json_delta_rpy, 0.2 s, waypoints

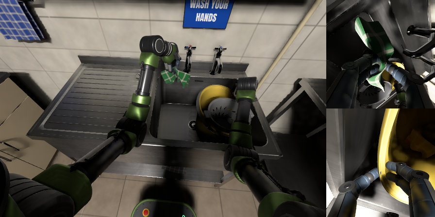R 765 -404 879, 40 -1 -91, -47 86 -22, 8, tips 0 -8 145, 12 18 146, -12 17 146. L 750 -3 1057, 27 -25 -93, 73 -57 37, 0, tips 0 10 145, 12 -6 147, -12 -7 146. Camera 112 5 1513, 62 5 -78, 9 -100 0

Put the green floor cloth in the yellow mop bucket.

{"right": {"position": {"x": -0.3, "y": -0.3, "z": 0.1}, "rotation": {"roll": -0.3, "pitch": -0.1, "yaw": 0.0}, "grip": 0.00, "thumb": {"thumb_x": 0.0, "thumb_y": 13.1, "thumb_z": -6.2}, "index": {"index_x": 0.0, "index_y": -10.9, "index_z": -3.4}, "middle": {"middle_x": 0.0, "middle_y": -9.3, "middle_z": -2.9}}, "left": {"position": {"x": -8.0, "y": -70.6, "z": 1.3}, "rotation": {"roll": -2.9, "pitch": -0.8, "yaw": -5.0}, "thumb": {"thumb_x": 0.0, "thumb_y": -23.3, "thumb_z": -13.6}, "index": {"index_x": 0.0, "index_y": 19.7, "index_z": -10.1}, "middle": {"middle_x": 0.0, "middle_y": 16.6, "middle_z": -8.4}}}
